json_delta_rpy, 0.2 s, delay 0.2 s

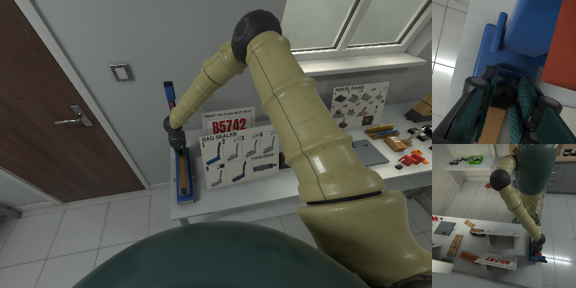R 738 108 110, 13 0 -99, 5 -100 0, 23. Base. Head -8 49. Camera 128 -10 849, 65 -9 -76, -13 -99 0

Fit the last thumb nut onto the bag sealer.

{"arm": {"position": {"x": -0.9, "y": 0.1, "z": -0.2}, "rotation": {"roll": 2.9, "pitch": 0.6, "yaw": -22.4}, "grip": 0.16}}
